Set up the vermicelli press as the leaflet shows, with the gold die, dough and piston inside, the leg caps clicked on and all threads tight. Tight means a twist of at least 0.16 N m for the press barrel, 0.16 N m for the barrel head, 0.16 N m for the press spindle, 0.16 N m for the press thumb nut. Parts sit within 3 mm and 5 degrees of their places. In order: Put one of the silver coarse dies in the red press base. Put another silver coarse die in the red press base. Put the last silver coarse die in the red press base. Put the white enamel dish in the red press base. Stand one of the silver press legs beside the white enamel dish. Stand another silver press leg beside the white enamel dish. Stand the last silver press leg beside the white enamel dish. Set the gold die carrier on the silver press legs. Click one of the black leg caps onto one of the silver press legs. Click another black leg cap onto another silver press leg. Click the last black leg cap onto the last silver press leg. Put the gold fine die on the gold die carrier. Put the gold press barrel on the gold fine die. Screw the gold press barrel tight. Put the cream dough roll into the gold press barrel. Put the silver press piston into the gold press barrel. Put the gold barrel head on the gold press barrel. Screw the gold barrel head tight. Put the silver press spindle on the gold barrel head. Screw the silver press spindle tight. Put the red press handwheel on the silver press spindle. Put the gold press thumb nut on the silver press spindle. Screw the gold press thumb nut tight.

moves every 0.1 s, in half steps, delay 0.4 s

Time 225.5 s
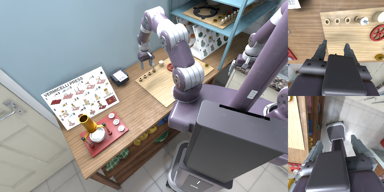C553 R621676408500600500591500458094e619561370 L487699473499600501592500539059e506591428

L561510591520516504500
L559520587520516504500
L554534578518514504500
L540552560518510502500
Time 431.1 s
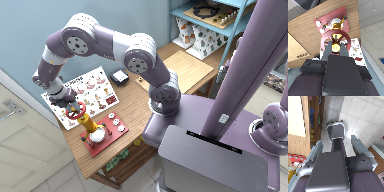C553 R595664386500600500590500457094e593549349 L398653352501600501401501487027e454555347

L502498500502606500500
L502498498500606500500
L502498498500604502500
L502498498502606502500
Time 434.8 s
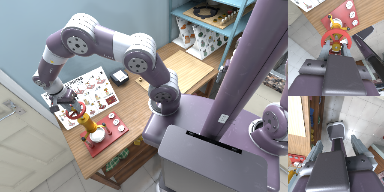C553 R595664386500600501590500457094e593549349 L398653352501600501600499496039e454555347

L504468500500498500503
L515460506500492500500
L529460513500486500508
L546470523500478500500
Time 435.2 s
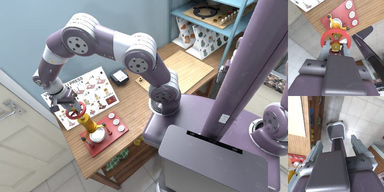C553 R595664386500600500590500457094e593549349 L398652352501600501600499496039e454554347

L561482531500470500508
L569492533500468500500
L569498535500466498508
L569500535500466498500
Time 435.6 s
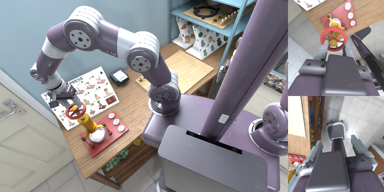C553 R595664386501600501590500457094e593549349 L402645355501600501600499504050e461549348

L569502533500466498504
L569502533500468500500
L567502533502470498500
L554502526502478498500
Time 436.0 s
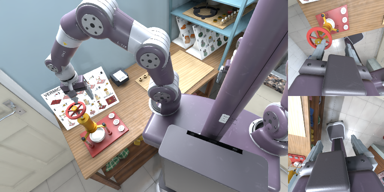C553 R595664386501600500590500457094e593549349 L418643363500600500595500531066e472543350

L536502518500490498500
L519500508
hold
L502498498
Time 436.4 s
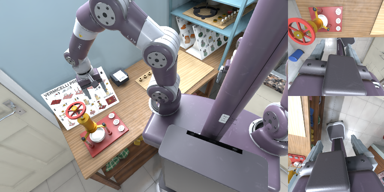C553 R595665386500600500590500457094e593549349 L431644369500600500587500550070e480540352

hold
hold
hold
hold
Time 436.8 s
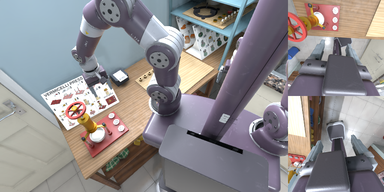C553 R595665386500600500590500457094e593549349 L434644371500600500586500552070e481540352

hold
hold
hold
hold
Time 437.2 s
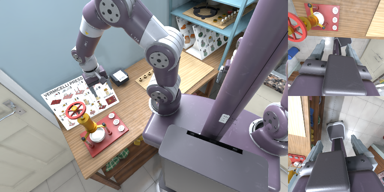C553 R595665386500600500590500457094e593549349 L434644371501600500586500552070e481540352

hold
hold
hold
hold
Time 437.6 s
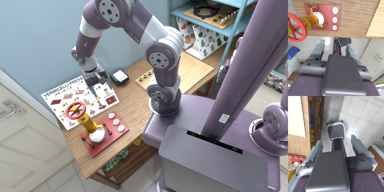C553 R595665386500600500590500457094e593549349 L434644371501600500586499552070e481540352

done
